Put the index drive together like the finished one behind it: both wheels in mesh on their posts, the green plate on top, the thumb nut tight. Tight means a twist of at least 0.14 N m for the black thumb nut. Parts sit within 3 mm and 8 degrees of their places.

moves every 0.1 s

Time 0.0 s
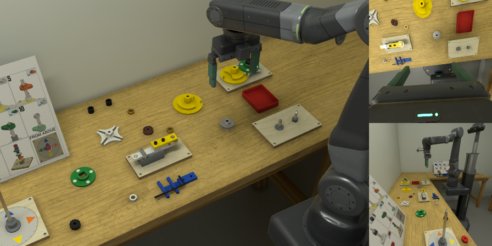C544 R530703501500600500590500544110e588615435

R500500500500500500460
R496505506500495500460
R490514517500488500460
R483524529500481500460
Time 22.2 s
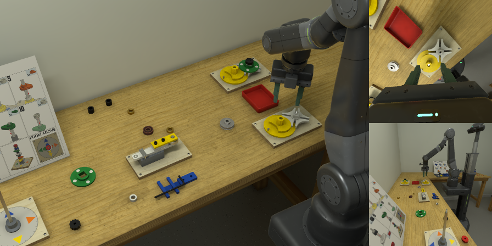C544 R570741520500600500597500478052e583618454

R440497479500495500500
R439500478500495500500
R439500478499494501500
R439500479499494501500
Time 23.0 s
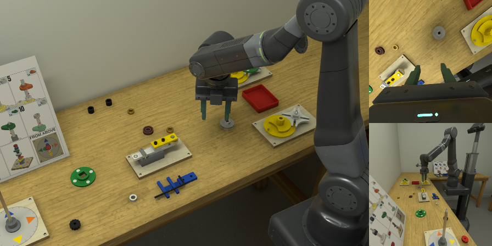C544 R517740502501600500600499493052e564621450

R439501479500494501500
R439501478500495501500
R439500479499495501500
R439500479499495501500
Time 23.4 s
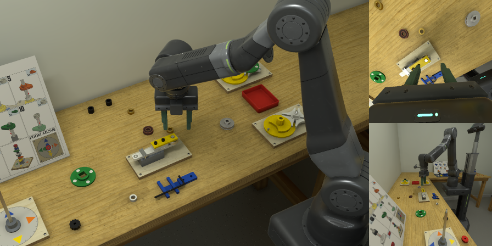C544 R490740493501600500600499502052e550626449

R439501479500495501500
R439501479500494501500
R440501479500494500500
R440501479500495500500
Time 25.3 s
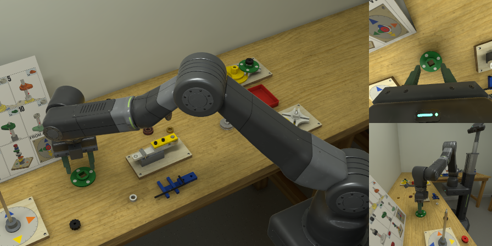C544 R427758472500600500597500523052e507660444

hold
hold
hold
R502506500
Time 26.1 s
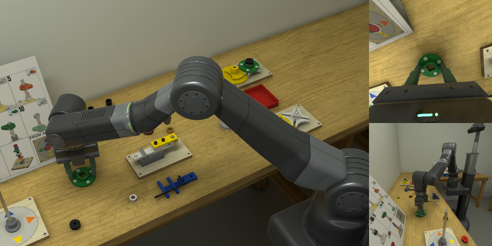C544 R427765472500600500597500523052e505663444

R502502500
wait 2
R501499499500500500460
R501499499500500500460
R501499500500500500460
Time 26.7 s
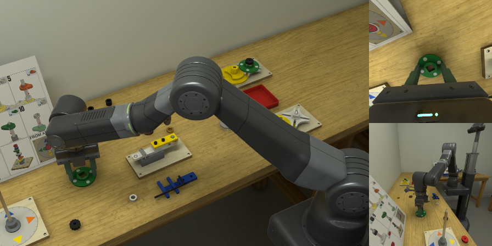C544 R428765472500600500597500523050e505663444

hold
R501499500500500500460
hold
hold
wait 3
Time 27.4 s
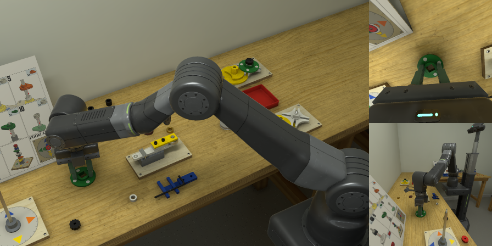C544 R427765472500600500597500523032e505663444

R502483499
R503465500
R510451503500498500500
R521447507500495500500
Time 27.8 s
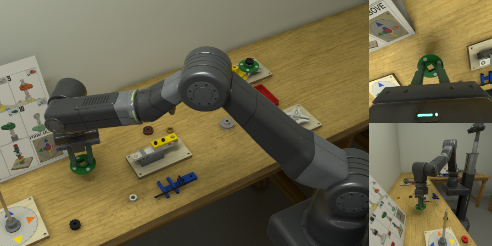C544 R430749473500600500597500525032e510657444

R537455512500494500500
R550471517500494500500
R558486519500493500500
R561495520500493499500
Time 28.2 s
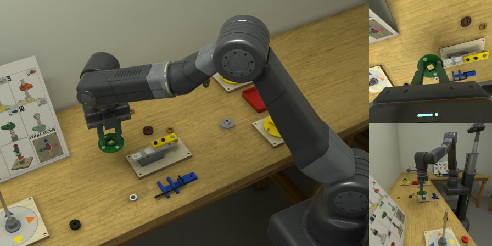C544 R452739480499600500594501535032e526640446

R562499521500494499500
R562499521500494499500
R562499520500494500500
R562499520501494500500
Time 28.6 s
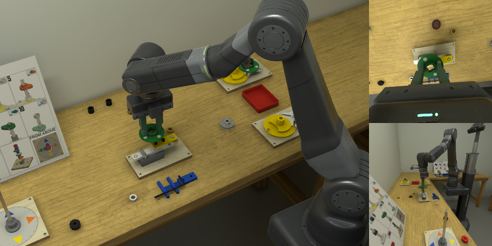C544 R479739490499600500590501544032e543630448

R562499521501493499500
R562499521500493499500
R561499521500494499500
R562499521500494500500
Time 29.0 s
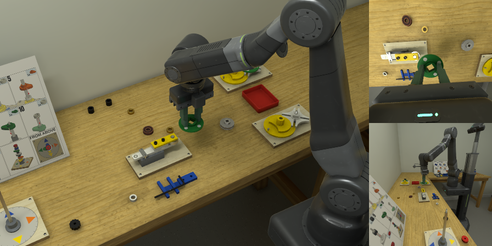C544 R506739499500600500585501552032e558623450

R562499521500494500500
R562500521501494499500
R561500521501494499500
R561499522500493499500
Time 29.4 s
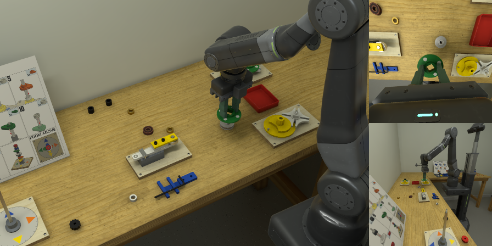C544 R533739508499600500580501560032e571619450

R561499522500493499500
R561499522501494499500
R561500521501494499500
R561500521500494499500
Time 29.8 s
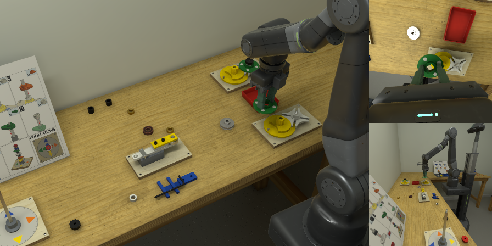C544 R560739516499600500573501568032e580618451

R559503521500494499500
R554508520501494499500
R541516515501495499500
R528521510501496499500
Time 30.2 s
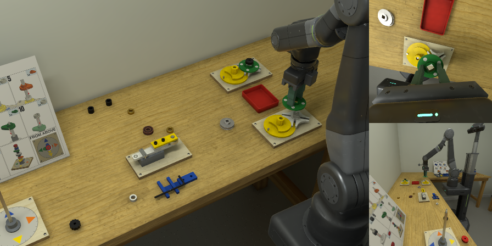C544 R581744523499600500568501574032e585619457

R515520507
R505516503500499499500
R501509500
hold
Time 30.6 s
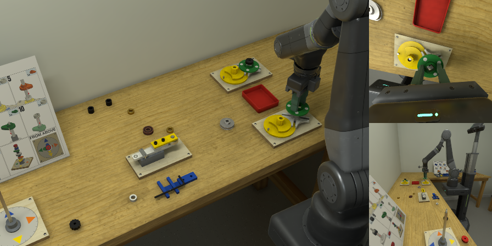C544 R584750525500600500566500575032e584621464

hold
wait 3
R499500500
hold
R499500499
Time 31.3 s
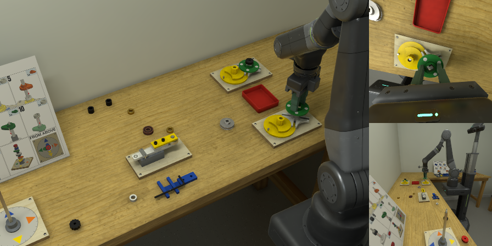C544 R583750525500600500566500575032e584621464

hold
hold
R500503499
R500506499
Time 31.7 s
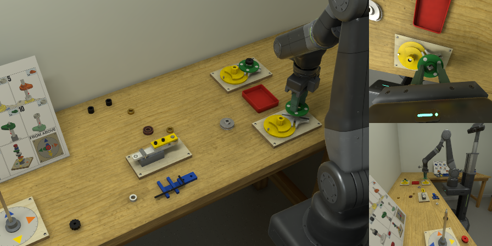C544 R583750525500600500566500575032e584621465

R500508500
R500509499
R500507499
R500505500
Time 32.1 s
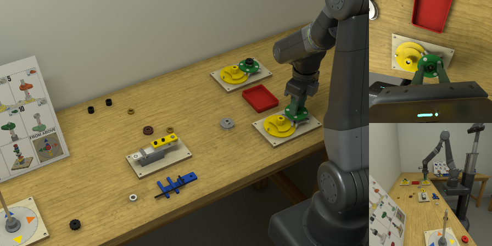C544 R583754525500600500566500575032e583622468

R500505499
R500506499
R500506499
R500506500
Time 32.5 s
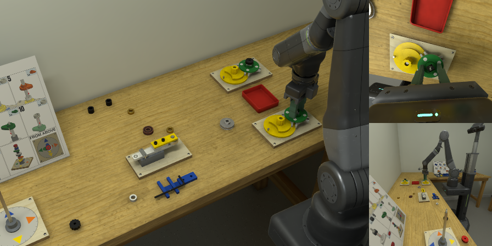C544 R583757525500600500566500575032e582623470

hold
R500501500
hold
hold
R500500499500500500512
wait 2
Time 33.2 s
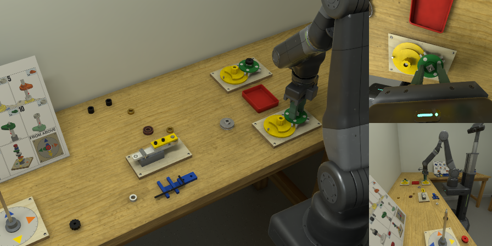C544 R583758525500600500566500575032e582624471

hold
hold
hold
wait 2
R500484500
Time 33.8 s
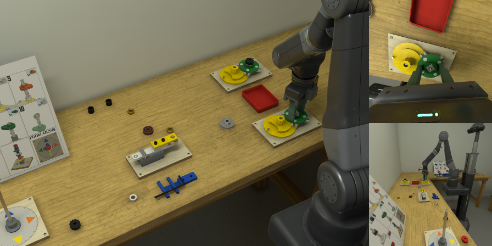C544 R583758525500600500566500575044e582624471

R497468498500499500500
R482463487501495501500
R464467477500492500500
R453479471500490500500
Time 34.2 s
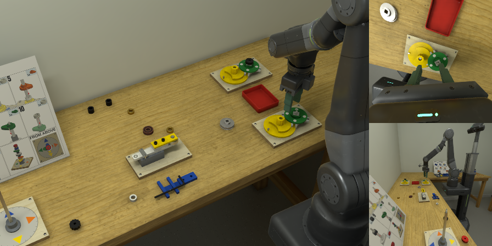C544 R575744520500600500561500579044e584619456

R448491468500489500500
R446498466499489500500
R445500466499489501500
R445501466500489501500
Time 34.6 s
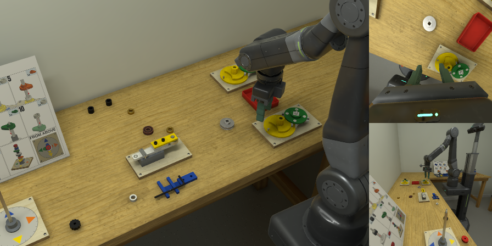C544 R552741506501600500547499588044e580617447

R445500465500489501500
R445500465499489501500
R446501466499489501500
R445501466499489500500
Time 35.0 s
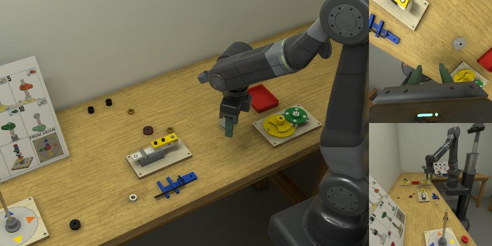C544 R528741491500600501532499595044e573618443

R445500466499489500500
R445500466499489501500
R445500466499489501500
R445501466500489501500
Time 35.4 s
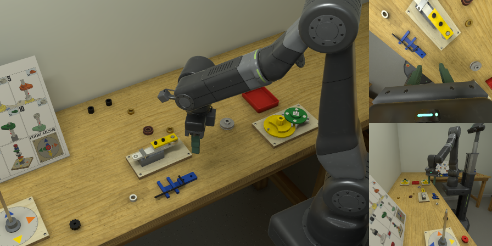C544 R503741476501600500516500599044e562620441

R445501466500489501500
R445500467499489501500
R445500467499489501500
R446501466499489501500
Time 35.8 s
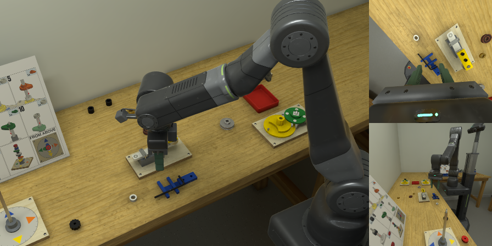C544 R479741462500600500499500600044e548626437

R446501466500489500500
R446500467500489500500
R446500467499489501500
R446501467499489501500
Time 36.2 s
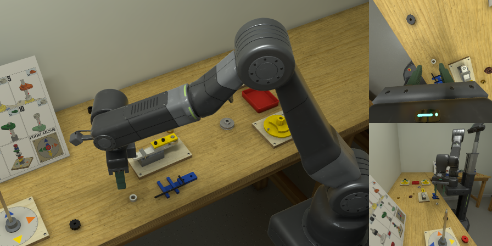C544 R455741447501600500482500598044e532634431

R447503467500489501500
R450510469500490501500
R457518473500490501500
R470526482499492500500
